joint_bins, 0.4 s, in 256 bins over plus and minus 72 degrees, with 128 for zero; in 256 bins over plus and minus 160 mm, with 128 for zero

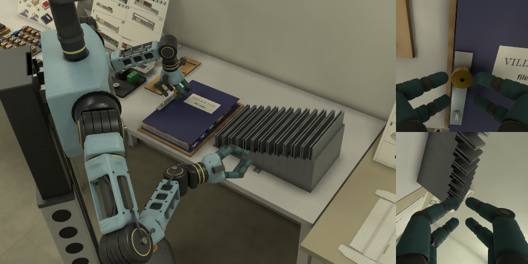R joints -9 64 -44 133 -60 -45 62, 443 -181 170, 96 23 -14, -5 65 76, 9, tips 19 -13 131, 19 13 131, -19 13 131, -19 -13 131. L joints -11 35 2 120 36 -104 148, 348 326 45, 0 -1 -100, 67 -74 1, 32, tips 19 24 109, 19 -25 109, -19 -23 109, -19 24 109. Torso joints 750. Base. Camera 105 -1153 1211, 16 72 -67, 96 -27 -7

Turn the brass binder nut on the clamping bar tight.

128 128 128 128 128 128 128 21 128 128 128 128 128 128 128 128 128 128 128 128 128 128 128 128 128 128 129 47 128 122 128 128 134 128 128 133 128 128 123 128 128 128 128 128
